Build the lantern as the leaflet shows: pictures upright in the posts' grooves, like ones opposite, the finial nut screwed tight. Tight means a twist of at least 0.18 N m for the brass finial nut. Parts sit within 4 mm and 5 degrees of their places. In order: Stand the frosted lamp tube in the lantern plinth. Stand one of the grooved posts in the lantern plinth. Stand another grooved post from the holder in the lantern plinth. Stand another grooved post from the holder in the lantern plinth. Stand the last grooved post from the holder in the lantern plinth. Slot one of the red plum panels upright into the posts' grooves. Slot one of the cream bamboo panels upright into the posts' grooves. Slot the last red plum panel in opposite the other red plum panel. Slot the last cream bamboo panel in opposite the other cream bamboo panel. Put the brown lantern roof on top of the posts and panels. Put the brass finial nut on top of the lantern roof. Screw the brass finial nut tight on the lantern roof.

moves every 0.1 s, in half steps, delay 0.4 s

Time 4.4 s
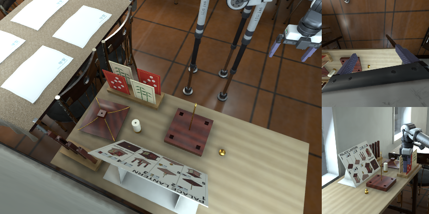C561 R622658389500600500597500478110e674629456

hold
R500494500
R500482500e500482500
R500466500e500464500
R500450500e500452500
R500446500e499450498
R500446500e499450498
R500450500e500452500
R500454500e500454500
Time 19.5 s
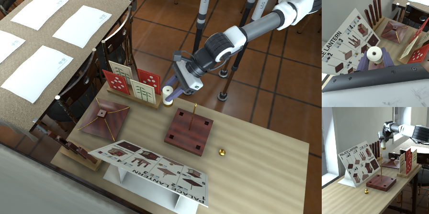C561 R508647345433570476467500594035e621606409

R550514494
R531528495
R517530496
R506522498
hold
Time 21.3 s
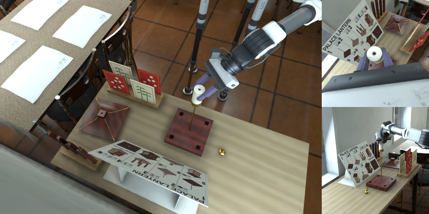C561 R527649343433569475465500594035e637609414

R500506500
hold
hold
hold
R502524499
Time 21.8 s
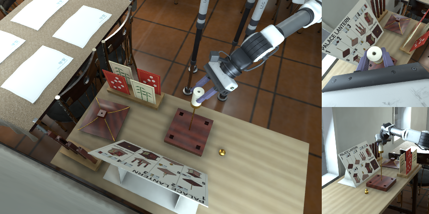C561 R527652343433569475465500594035e637610414

R500550500
R500576500
R498588501
R501596502
R502596503
R503594500
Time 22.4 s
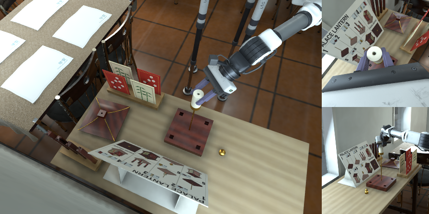C561 R527659342433569475465500594035e637614413

R502594499
R500594500
R500594500
R499590498
R499582498
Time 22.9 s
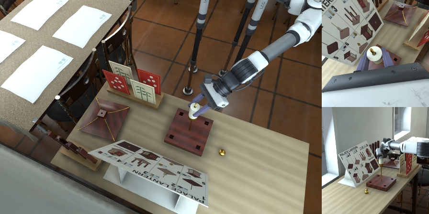C561 R527683343433569475465500594035e637626411

R499566498
R500548500
R500530500
R500520500
R500512500
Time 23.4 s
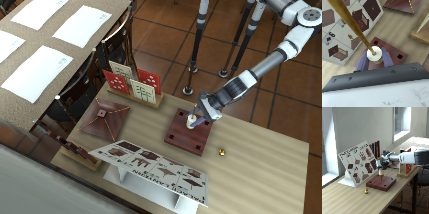C561 R527706342433569475465500594035e635638409

R501506502
hold
hold
hold
R500500500500500500517
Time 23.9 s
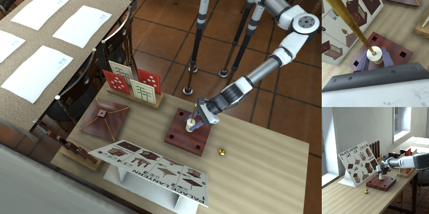C561 R527713342433569475465500594035e634641408

hold
hold
hold
hold
hold
hold
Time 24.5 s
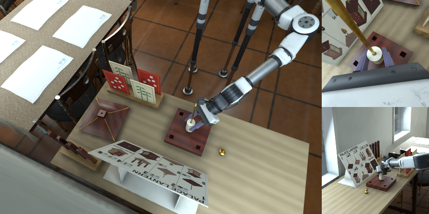C561 R527713342433569475465500594051e634641408

hold
R519482506e513480505
R536462513502500499500e533462516
R553446519503500493500e541444523
R553440523505500487500e532436521
R551436520510500476500
R543432516513500466500
R533428511513500464500
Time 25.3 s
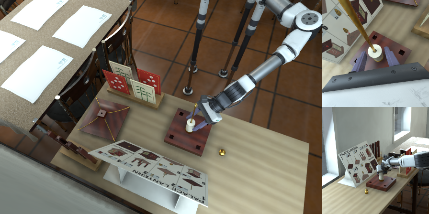C561 R533706345434571475465500594052e640634411

R522424507515500462500
R511422502515500462500
R503422498514502461500e438454485
R495420496514502461500e435482477
R491420494517500461500e429498472
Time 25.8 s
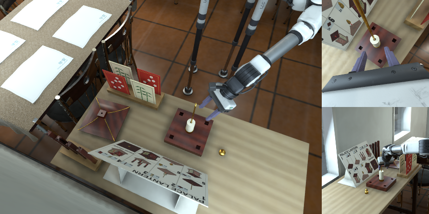C561 R544689349455588483464500593052e637612414

R488422496515500462500e419496472
R484426499513500464500e415500474
R487434499509500474500e432494484
R494448499506498484500
R499466498
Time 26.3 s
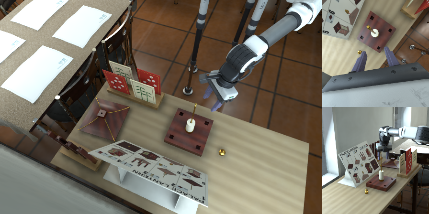C561 R543668348487599495465500594052e620605408

R498482501
hold
hold
hold
B501499500
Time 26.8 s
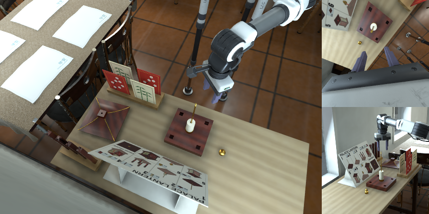C561 R542657348500600500464500593052e610603407

B505495500
B512488500
B519482500
B525476500
B530471500
B534466500
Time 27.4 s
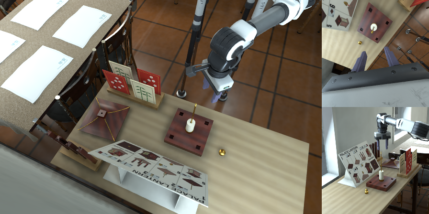C561 R540656346500600499464500593052e608603405

B538463500
B541460500
B544458500
B545456500
B545456500
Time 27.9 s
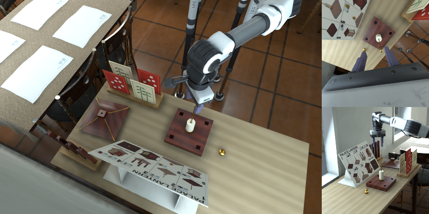C561 R521656334500600500464500593052e589603393

R500500500 B544456500
B543458500
B540461500
B537464500
B533468500
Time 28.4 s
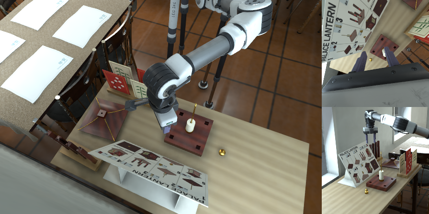C561 R491657315500600500464500593052e562603376

B528472500
B522478500
B516484500
B510490500
hold
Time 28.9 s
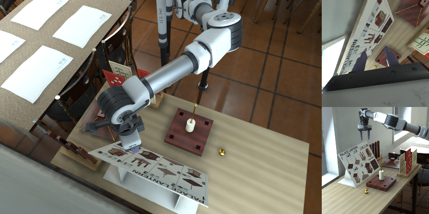C561 R472657303500600500464500593052e541603362

hold
hold
hold
hold
hold
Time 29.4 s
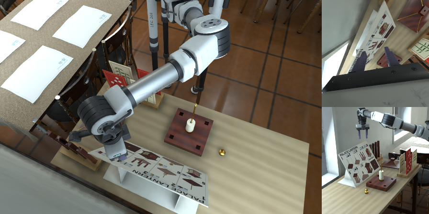C561 R467656300500600500464500593052e535603359

hold
R496500501500502500484
R478502503500506500500
R457504506500512500500
R436506511500522500500
R425510512500532500500
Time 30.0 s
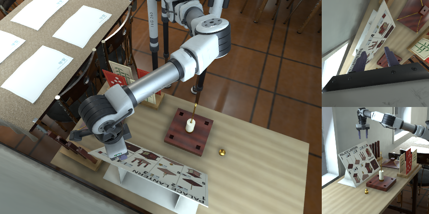C561 R466656300500600500465500594052e535603359

R417514515500536500500
R416518516500536500500
R416520516500536500500
R418524516500536500500
R424532517500536500500
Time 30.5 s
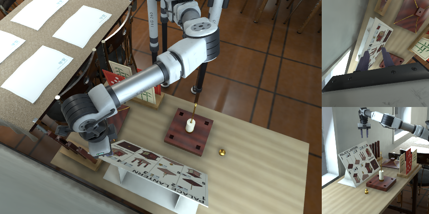C561 R453658302500600500482500598036e523606356

R429540518498536501500
R440546516498536501500
R452546512500536500500
R467550509500534500500
R476552505500532500500
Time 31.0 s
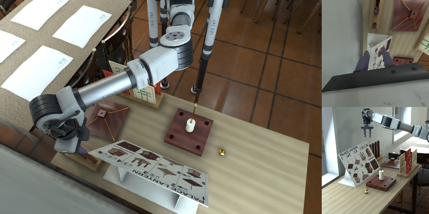C561 R430666307500600500518500598036e506612355

R487546502500522500500
R492536503501510502500
R498524501498504501500
R502514499
R502506499500500500500
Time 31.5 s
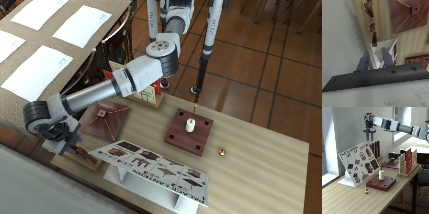C561 R422678309501600500544500590036e499620355

R500502500
hold
hold
hold
R498522501
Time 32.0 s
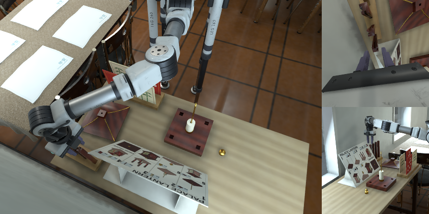C561 R422682309500600500546500589036e500621354

R498544501500498500500
R497554500
R496546498
R497530500
R500516500
hold
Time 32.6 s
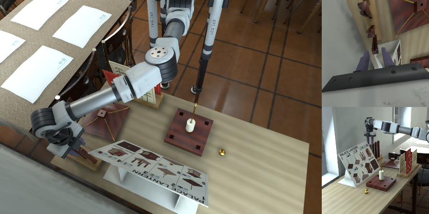C561 R421689309500600500545500589036e499625354

R502502499
hold
hold
hold
R500500500500500500464
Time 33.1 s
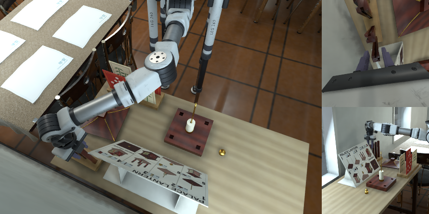C561 R421693309500600500545500589036e499627354

hold
hold
hold
hold
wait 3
R501488502
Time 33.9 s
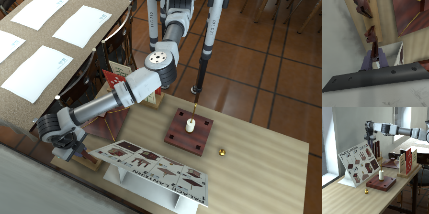C561 R421693309500600500545500589017e499627354

R501468502
R505454504
R505456507
R514456520
R531448540
R549436556500498500500
R559430566
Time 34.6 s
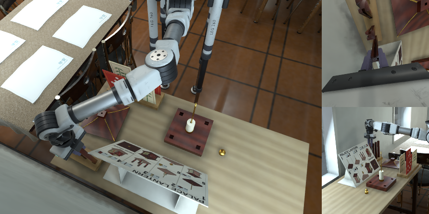C561 R422687309500600500545500589017e500623354

R569434566
R578440562
R589448550502498499500
R597456537e600488517
R605466521e604502519
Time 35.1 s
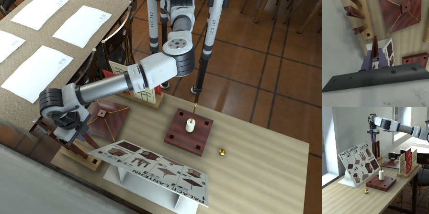C561 R432672321500600499544501590017e519611355

R612480506503498500500
R615490497
R616500491
R616510487
R619518482
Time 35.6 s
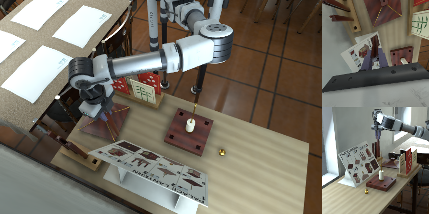C561 R456661331500600499543501590017e545606360

R618524480502498499500
R617528481
R613534483499498498500
R611540487
R610542488500498500500
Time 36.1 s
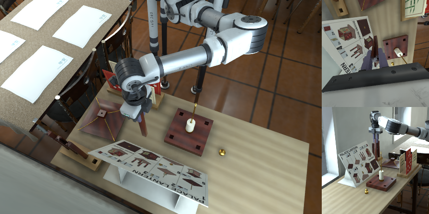C561 R489663327499600500542500591017e569610370

R607544488
R605546489
R602548491
R587542492499498498500
R565536495
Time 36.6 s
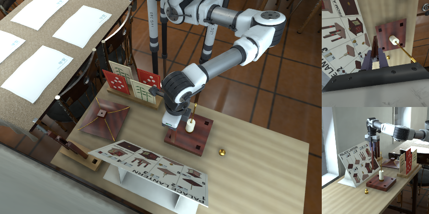C561 R518673324499600500541500591017e586617384

R540524498
R520514501
R507506500
hold
hold
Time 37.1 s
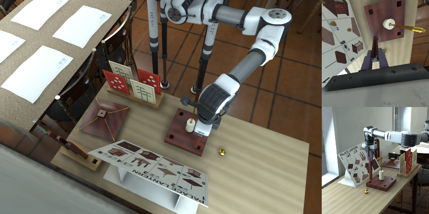C561 R538683322500600500540500592017e594623393

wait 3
R499502498
R496504498
R496508498500502500500
R497510500
R500510500
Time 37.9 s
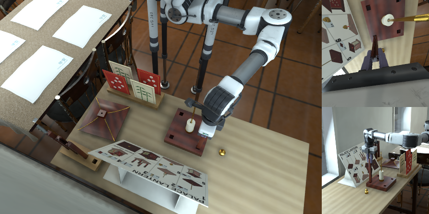C561 R538684322500600500540500592017e595623393

R500510500
R500512500
R500512500
R500512500
R500510500
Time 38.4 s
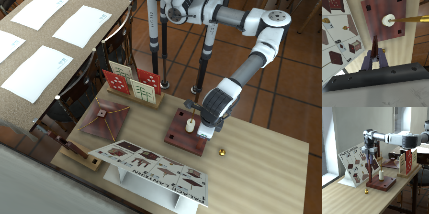C561 R538687322500600500541500591017e594624393

R500510500
R500510500
R500510500
hold
hold
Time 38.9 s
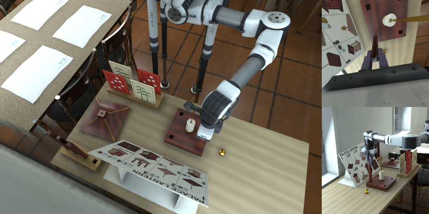C561 R538690322500600500541500591017e595626392

R500500500500500500518
hold
hold
hold
hold
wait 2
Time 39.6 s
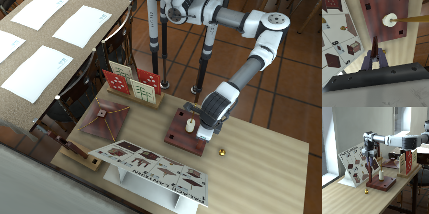C561 R538691322500600500541500591030e595626392

hold
R501478502
R503456500
R500450500
R493462500
R476468500
R451468500
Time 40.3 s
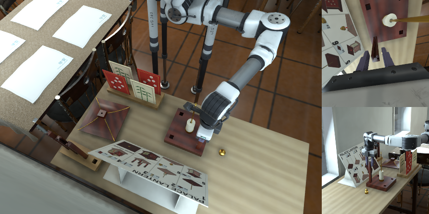C561 R538688322500600500541500591035e595624393

R422466501
R401466502
R392468503500502500500
R391468506
R389470505
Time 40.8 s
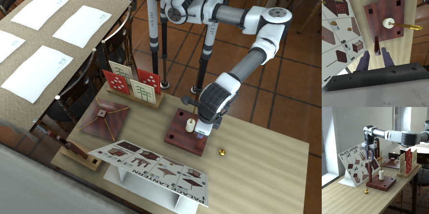C561 R531678322500600500541500591035e591619388

R386474502
R386478495501502502500
R385482491
R385490483
R386500481
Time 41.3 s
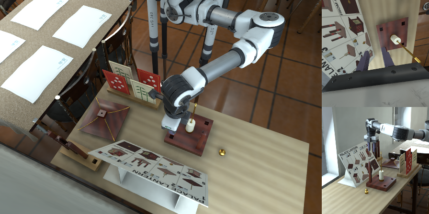C561 R500669323500600500542500591035e575613374

R387512482
R387518489500502500500
R386520495
R385518501498502501500
R386516502
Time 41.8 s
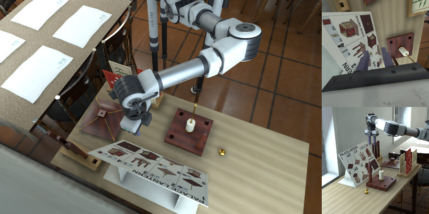C561 R471668319500600501543500591035e551612360

R386516502
R385518503
R382520503498502501500
R382522503
R386522502
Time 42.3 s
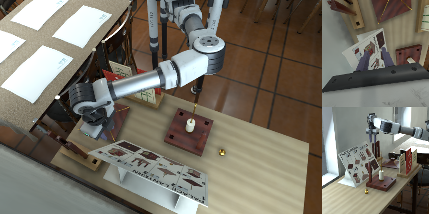C561 R445672319500600501544500590035e525616353

R391520502
R398518501
R419516503500502500500
R445514502
R472512498
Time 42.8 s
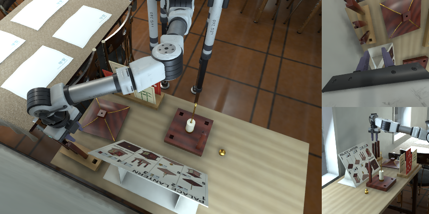C561 R412678320500600500544500590035e495621356

R486510498
R496506498498500501500
hold
hold
hold
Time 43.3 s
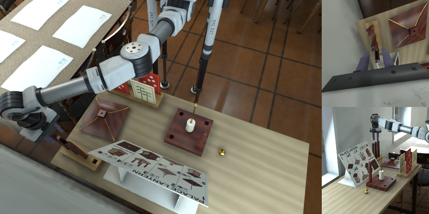C561 R399681320500600501545499589035e479625361

hold
R503524500
R504546502500502500500
R504556502
R501548502
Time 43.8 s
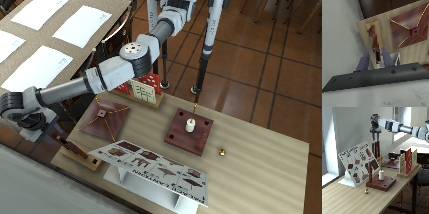C561 R399681320500600500545500589035e479625361

R500532500
R500518500
hold
hold
hold
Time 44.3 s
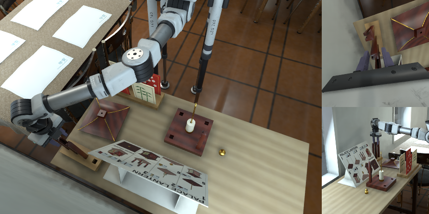C561 R399693321500600500546500589035e481630360

hold
hold
R500500500500500500465
hold
hold
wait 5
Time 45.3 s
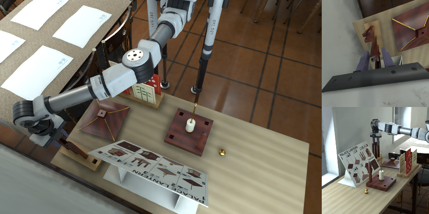C561 R399693321500600500546500589033e481630360

R500488500
R500466500
R501448502500496500500
R505448504500488500500
R519450513500478500500
R540446525500470500500
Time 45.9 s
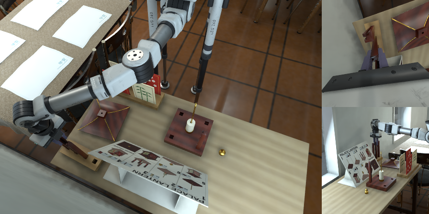C561 R399690320500600500546500589017e481629360

R565444537500464500500
R583448544502462499500
R591456546502460499500
R596464542502460499500
R601470536503460500500
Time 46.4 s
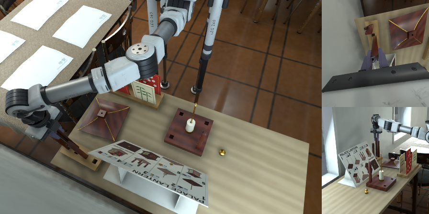C561 R407677325500600499527501596017e492620357

R606474528503462500500
R610480517502462499500
R613484508502460499500
R613490501502460499500
R613496496502460499500
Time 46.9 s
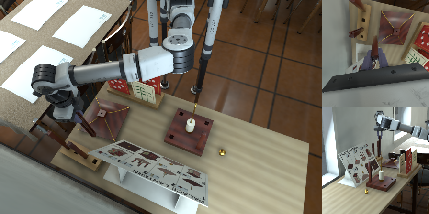C561 R429668335499600499495501600017e520610355

R612502492502462499500e600506527
R611506490500462500500e600526527
R611508490500460500500e595522533
R610508488500460500500
R611510490502462499500
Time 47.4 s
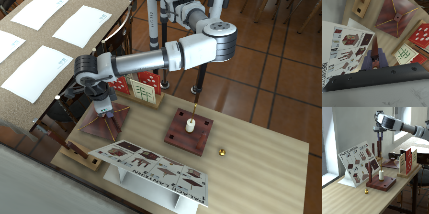C561 R460665335500600500458500591017e547606361

R611514495502462499500
R606520501500460500500
R597528505500460500500
R579538508502462499500
R559548507502464499500
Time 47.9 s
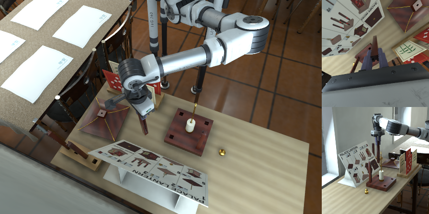C561 R486667333500600500433500574017e571609372

R536550506499470498500
R520546503500480500500
R508536501500490500500
R504522499
R502510499
